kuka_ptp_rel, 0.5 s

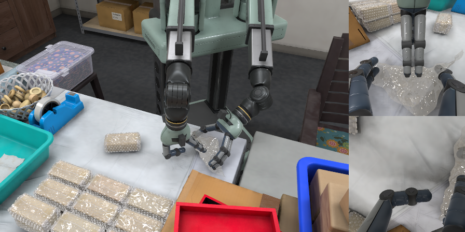R joints 25 83 128 -2 -81 -120, 546 -407 10, 1 -4 -100, -10 99 -4, 55, tips 0 28 107, 12 100 131, -12 100 131. L joints -30 72 156 63 -50 -2, 549 -311 20, 10 -84 -53, -99 -7 -7, 119, tips 0 69 145, 12 -68 147, -12 -67 146. Torso joints 554. Camera 1093 -623 692, -71 28 -65, 37 93 -1

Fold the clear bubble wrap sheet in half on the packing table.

R: PTP_REL {A1 0.06, A2 0.19, A3 0.2, A4 0.13, A5 -0.35, A6 -0.30}
R: GRIP(54.4)
L: PTP_REL {A1 -0.01, A2 -0.19, A3 0.8, A4 0.13, A5 0.09, A6 -0.21}
L: GRIP(121.8)
L: SET_middle({middle_x 0.0, middle_y 0.2, middle_z 1.6})
